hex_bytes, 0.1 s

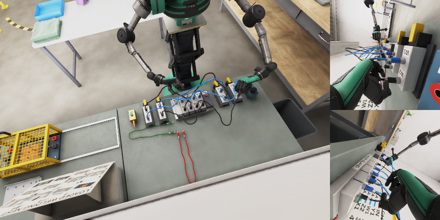R 15 873 567, 47 17 -87, 88 -7 46, 10, tips 17 29 106, 18 65 107, 6 43 74, -10 40 66, -21 39 59. L 400 899 554, -30 71 -64, 95 25 -18, 5, tips 18 -32 107, 18 -62 108, 7 -42 74, -10 -41 63, -21 -39 59. Base. Camera 992, -8 89 45, 100 9 0

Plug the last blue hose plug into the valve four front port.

800800800800800800E5F80080080080080080080080080080080080080080080081481B7D3800800800F2880080080080080080080080080080080280F800800800800800800
